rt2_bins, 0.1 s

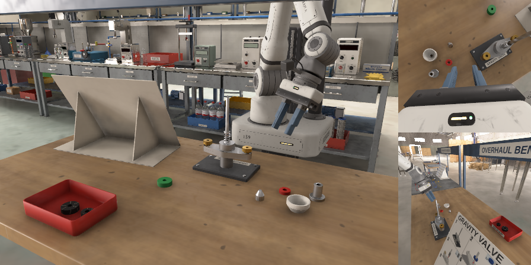R 455 179 160, 35 -29 -89, -43 -90 12, 36. Base. Camera 1275 421 420, -81 -50 -31, -52 85 -1

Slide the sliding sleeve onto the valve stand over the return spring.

0 131 136 126 132 136 136 171 128 128 128
